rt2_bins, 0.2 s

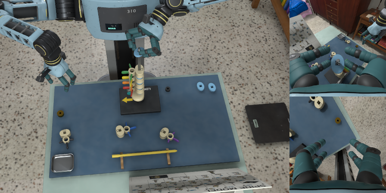R 369 -253 179, 0 0 -100, -57 -82 0, 57, tips 19 -37 131, 19 37 131, -19 37 131, -19 -37 131. L 392 33 344, 62 -61 -50, -70 -71 0, 28, tips 18 21 109, 19 -23 109, -19 -23 110, -19 23 109. Base. Camera 1106 1 1219, -53 5 -85, 8 100 1

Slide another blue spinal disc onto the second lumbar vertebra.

0 128 128 128 128 128 128 123 128 128 128 128 128 128 128 128 128 128 128 128 128 128 128 128 128 128 202 128 125 128 128 133 127 128 133 126 128 123 126 128 128 128
